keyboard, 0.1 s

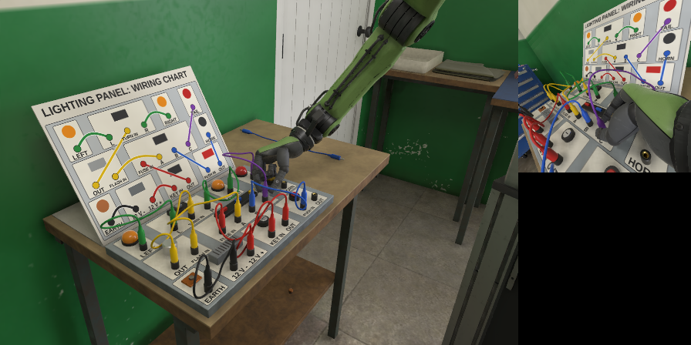R 19 458 792, -18 66 -73, -97 2 25, 5, tips 17 32 124, 16 60 125, 6 45 62, -10 43 56. Camera 1332, 0 47 88, 100 -1 0

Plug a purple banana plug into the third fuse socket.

> z5 thumb -1 -1 0 index -1 1 0 middle 0 -3 2 ring 0 0 3
